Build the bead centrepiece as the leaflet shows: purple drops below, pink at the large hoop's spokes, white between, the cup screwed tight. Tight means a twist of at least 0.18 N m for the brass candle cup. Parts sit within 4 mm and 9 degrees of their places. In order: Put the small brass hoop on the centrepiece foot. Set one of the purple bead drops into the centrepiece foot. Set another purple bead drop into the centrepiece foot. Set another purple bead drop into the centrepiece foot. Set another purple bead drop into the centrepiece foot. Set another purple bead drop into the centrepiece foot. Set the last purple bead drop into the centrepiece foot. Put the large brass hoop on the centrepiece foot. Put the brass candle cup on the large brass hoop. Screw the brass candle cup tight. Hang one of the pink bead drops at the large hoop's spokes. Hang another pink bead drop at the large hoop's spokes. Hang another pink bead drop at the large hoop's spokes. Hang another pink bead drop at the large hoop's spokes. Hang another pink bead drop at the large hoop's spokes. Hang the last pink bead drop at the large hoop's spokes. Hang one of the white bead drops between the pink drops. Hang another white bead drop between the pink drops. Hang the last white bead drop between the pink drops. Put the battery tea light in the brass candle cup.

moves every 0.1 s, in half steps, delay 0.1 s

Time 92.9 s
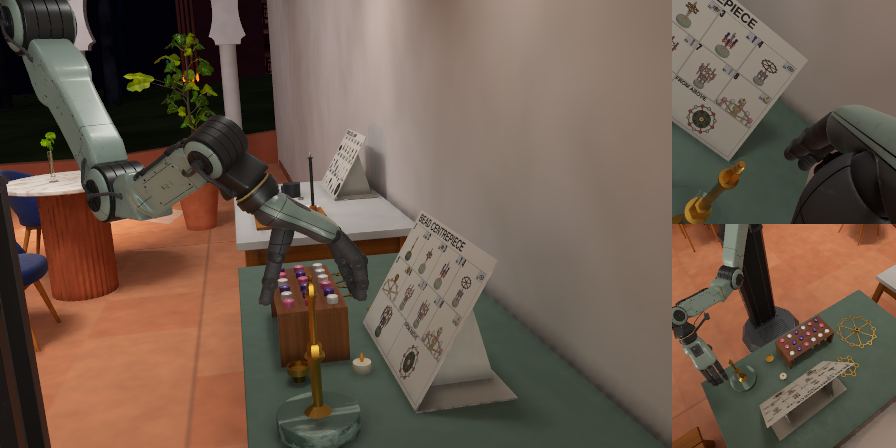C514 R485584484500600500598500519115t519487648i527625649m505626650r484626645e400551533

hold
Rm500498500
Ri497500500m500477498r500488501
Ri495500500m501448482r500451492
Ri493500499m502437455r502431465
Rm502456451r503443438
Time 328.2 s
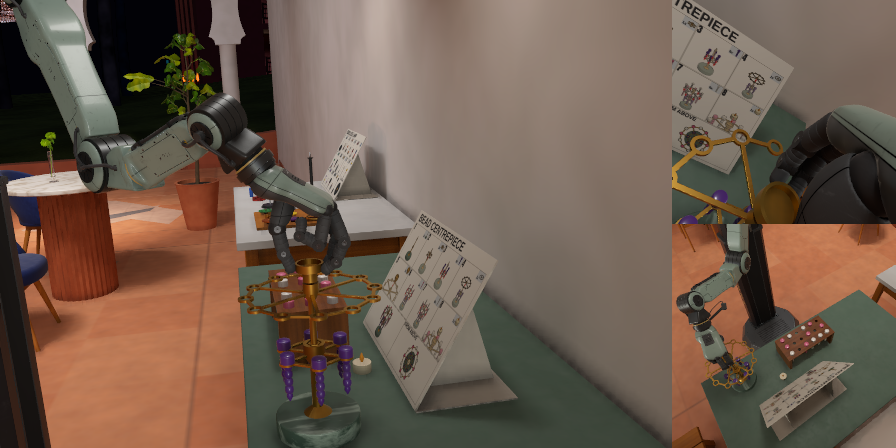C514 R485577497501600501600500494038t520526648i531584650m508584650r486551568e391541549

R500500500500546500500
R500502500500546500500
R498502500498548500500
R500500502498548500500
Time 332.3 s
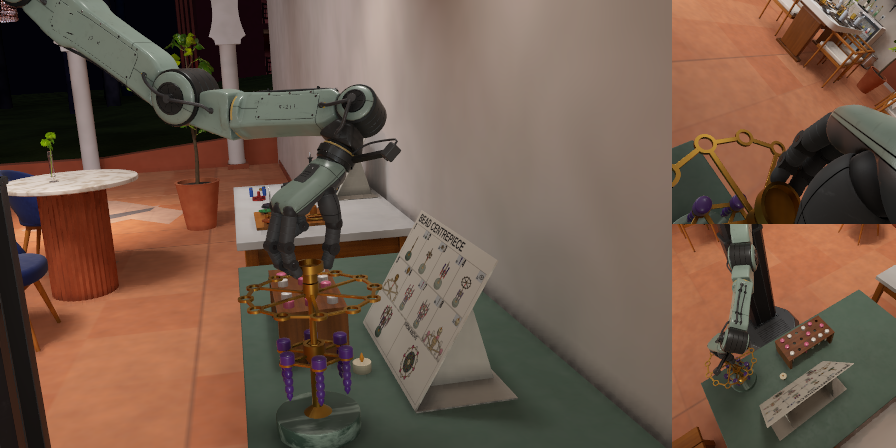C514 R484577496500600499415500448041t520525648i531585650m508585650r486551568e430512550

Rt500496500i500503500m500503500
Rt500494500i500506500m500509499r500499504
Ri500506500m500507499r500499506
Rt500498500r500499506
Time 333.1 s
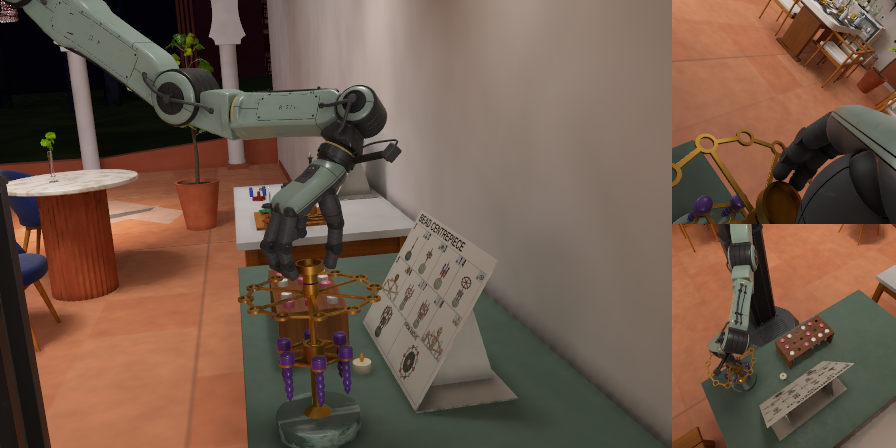C514 R484578496500600499415500448055t519519648i531593650m508594649r486549578e430512550

hold
Rr500500501
hold
R500500500500498500500
R500500500500484500500
R500500500500466500500
R500500502500452500500
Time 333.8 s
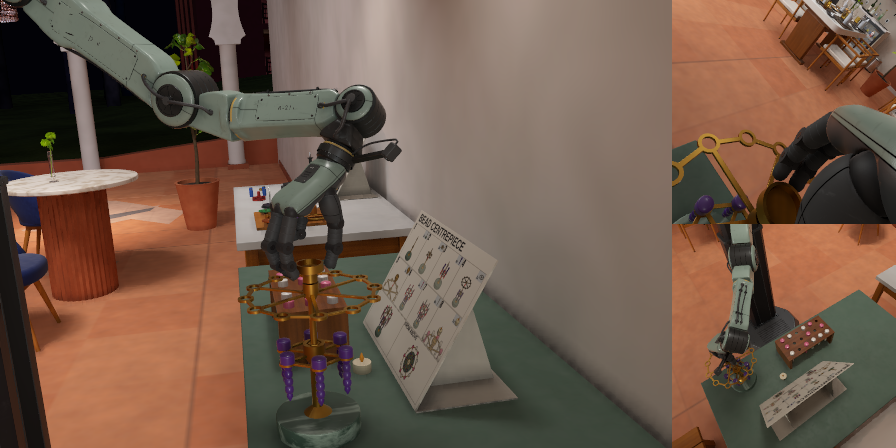C514 R484578496500600499418500443054t519519648i531593650m508593649r486549580e428514551

R500500502500444500500
R500500500500438500500
R498500500500430498500
R498502500500428498500
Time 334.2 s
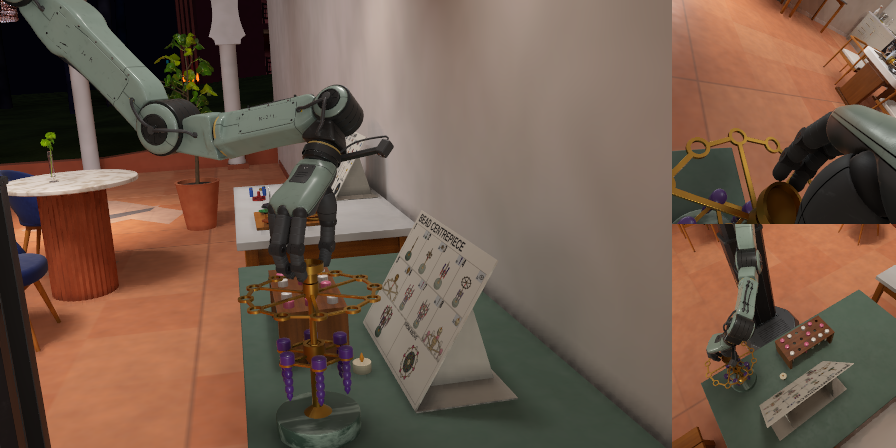C514 R485577496500600500448500415054t519519648i531593650m508593649r486549580e418527557

R498502500498428498500
R500502500498428498500
R500502500500428500500
R500500500500428500500
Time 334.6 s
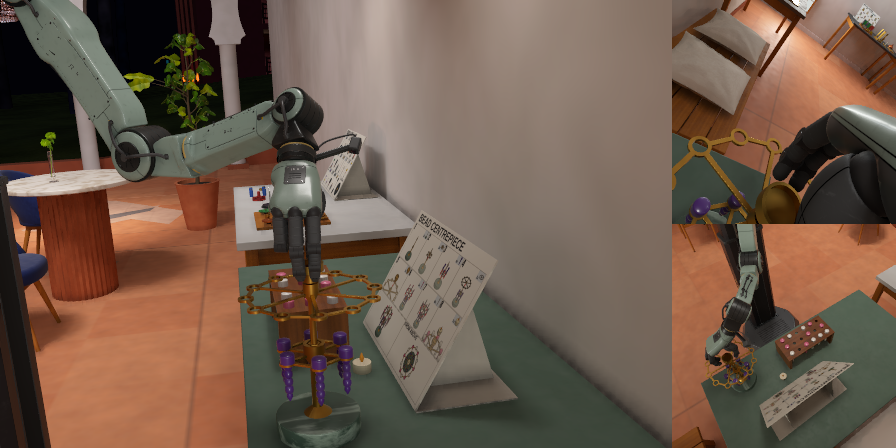C514 R485578496500600500502500400054t519519648i531593650m508593649r486549580e403539561

R500500500502430498500
R500500500502432498500
R500500500500434498500
R500502500502436498500
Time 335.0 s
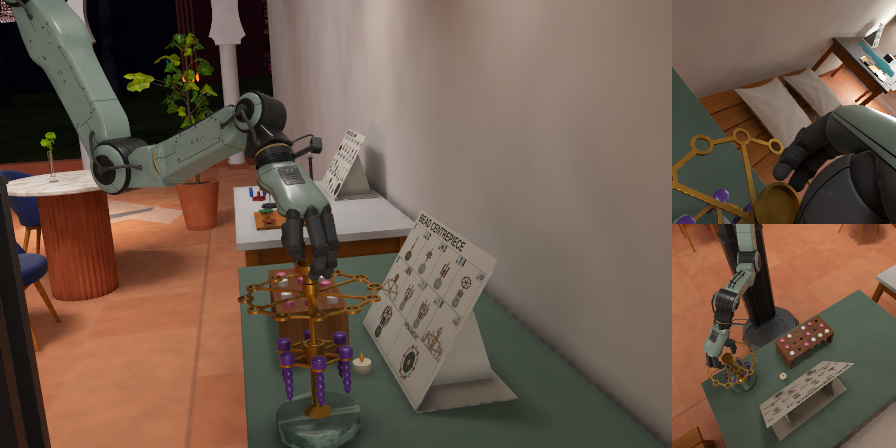C514 R485577497500600500554500416054t519519648i531593650m508593649r486549580e393544560

R500500500502436500500
R500500500502434500500
R500500500502434498500
R500502498502434498500
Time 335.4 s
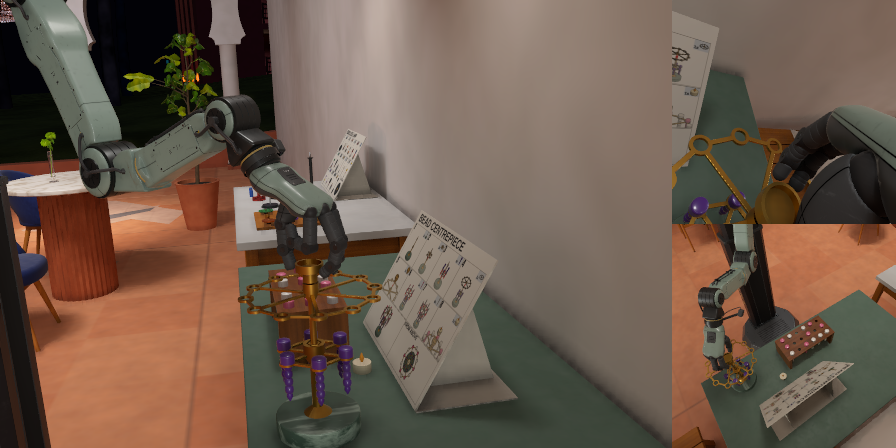C514 R485577497500600499588500452054t519519648i531593650m508593649r486549580e389544556

R500500498502432500500
R500500498504432501500
R502500500504430499500
R502500500502428500500
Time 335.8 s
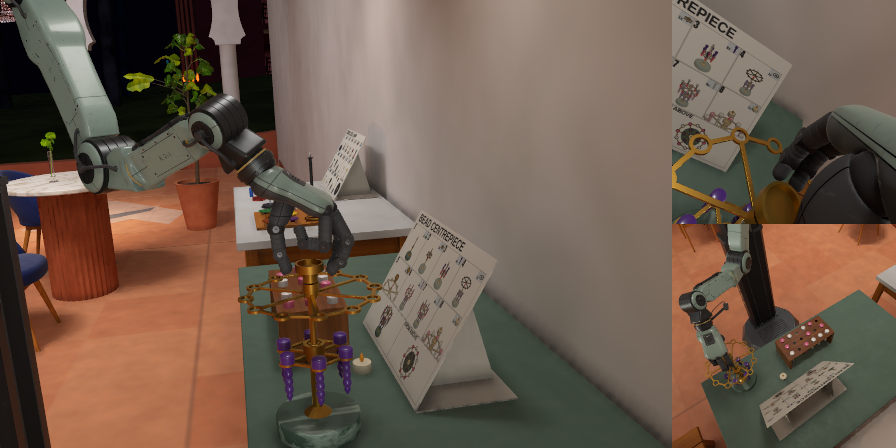C514 R485578498500600499600500503054t519519648i531593650m508593649r486549580e392540548

R500500498502428502500
R500498500502428502500
R500498500502430502500
R500498500502434502500
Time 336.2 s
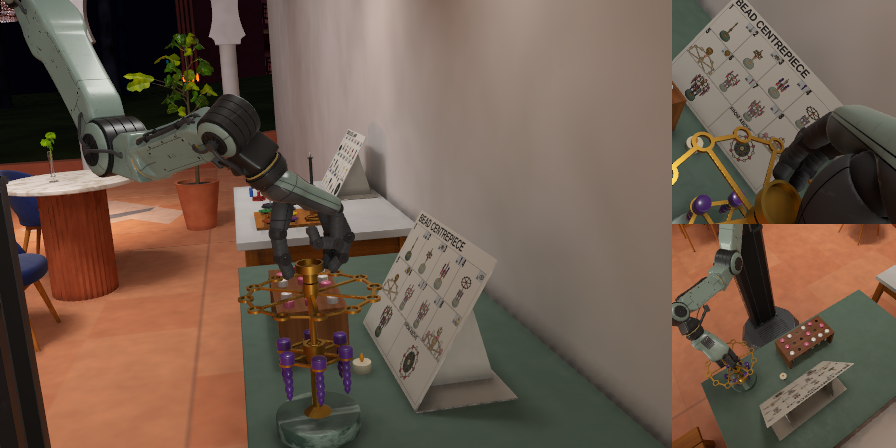C514 R484578498500600499583500555054t519519648i531593650m508593649r486549580e401530536

R498498500502444500500
R498498500502456500500
R498498502500474502500
R500498502500490502500
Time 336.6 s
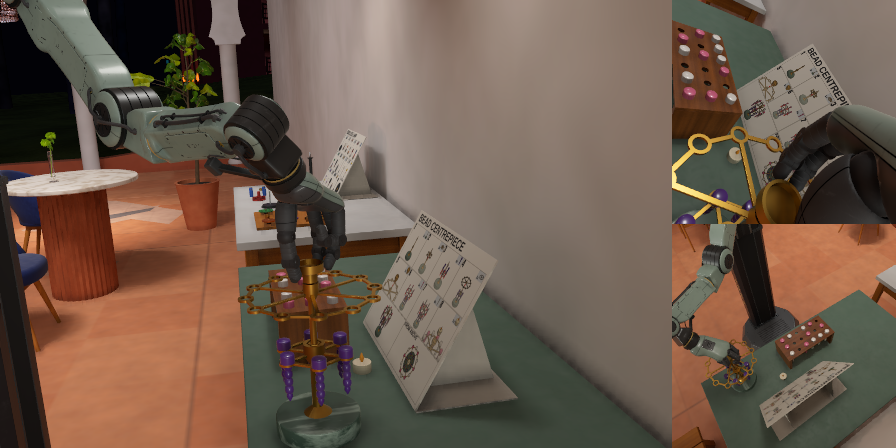C514 R484578498500600500552499586054t519519648i531593650m508593649r486549580e410517528

hold
R500498500
hold
hold
